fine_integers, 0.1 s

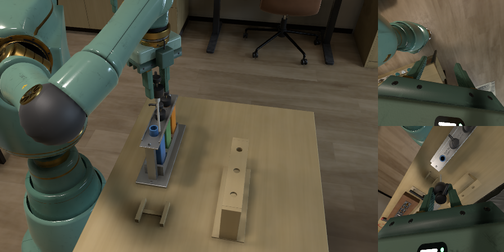R 349 -318 321, 0 0 -100, 88 47 -1, 31. L 331 236 293, -7 11 -99, 86 51 0, 68. Base. Camera 265 -966 776, 18 73 -66, 97 -24 0
34931,-31841,32065,-16103,-26940,72,3103,33092,23629,29276,-14938,-26331,-967,6835,0,0,0

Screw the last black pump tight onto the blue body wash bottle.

34603,-29578,32024,-9974,-29737,-65,0,33118,23632,29272,-14942,-26337,-967,6835,-1,2,-2
